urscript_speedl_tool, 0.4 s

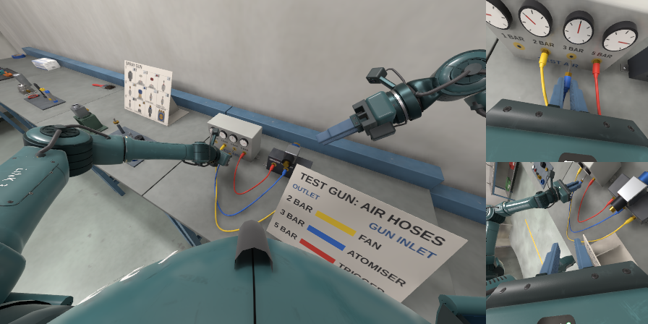R 192 240 299, -71 69 14, 65 57 50, 29. L -75 514 515, 31 71 63, 86 7 -50, 13. Base. Head 3 47. Camera 574, 0 73 68, 100 0 0

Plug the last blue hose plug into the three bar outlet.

speedl(in_tool([0.000, 0.000, 0.000, 0.00, 0.00, 0.00]), a=5) # right
rq_move(188) # right
speedl(in_tool([0.020, 0.000, 0.019, 0.00, 0.00, 0.00]), a=5) # left
rq_move(255) # left
set_base([0.000, 0.000, 0.000])
set_head([0.00, 0.00])
